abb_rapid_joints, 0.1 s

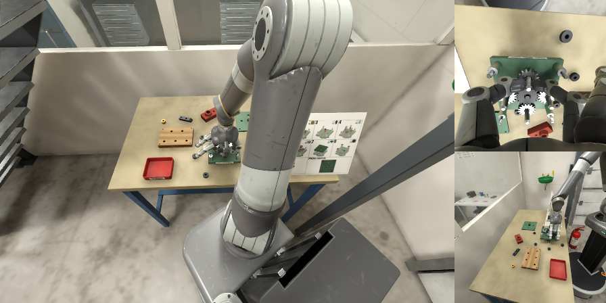R joints 58 18 33 134 -21 36 -82, 405 -160 95, 4 5 -100, 56 83 6, 7, tips 0 -19 157, 30 120 161, 0 11 159, -30 121 161. Torso joints 817. Base. Head -36 55. Camera -1 114 795, 46 -34 -82, -59 -81 0
MoveAbsJ [58.2,17.6,33.2,133.6,-20.8,36.3,-81.8], vmax, fine, tool0;
g_MoveTo 6.6;
Set_thumb [0.0,-19.3,157.2];
Set_index [30.3,119.8,160.8];
Set_middle [0.0,10.6,159.2];
Set_ring [-30.3,120.6,160.7];
Set_torso [816.5];
Set_base [0.0,0.0,0.0];
Set_head [-36.1,55.0];

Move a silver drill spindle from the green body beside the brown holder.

MoveAbsJ [58.4,17.2,33.4,133.6,-20.6,36.7,-82.2], vmax, fine, tool0;
g_MoveTo 0.0;
Set_thumb [0.0,-10.5,153.0];
Set_index [30.3,112.0,166.7];
Set_middle [0.0,-1.8,152.0];
Set_ring [-30.3,112.8,166.5];
